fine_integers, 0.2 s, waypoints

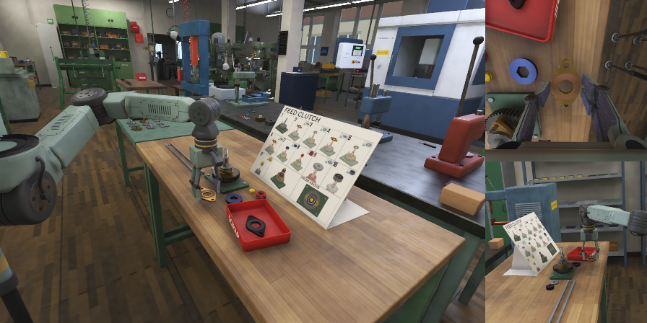R 650 57 915, 0 0 -100, -100 -6 0, 55. Base. Camera 406 -575 1304, 46 80 -39, 87 -49 4
64963,5713,91451,22887,-21510,31,5480,0,0,0

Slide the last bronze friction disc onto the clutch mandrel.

67111,7664,95551,22900,-21519,48,4906,-15,20,3
